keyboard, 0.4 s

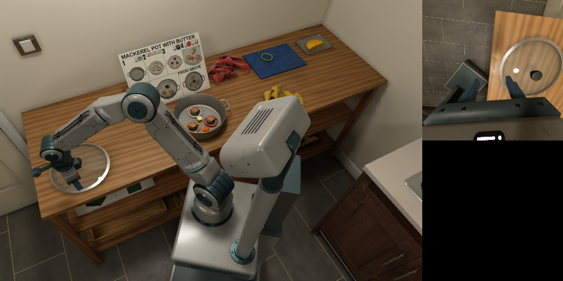R -482 1057 557, 0 100 0, -61 0 79, 59. Base. Camera 1207, 3 81 58, 100 -3 0

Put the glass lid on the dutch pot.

> a32 f15 w78 e8
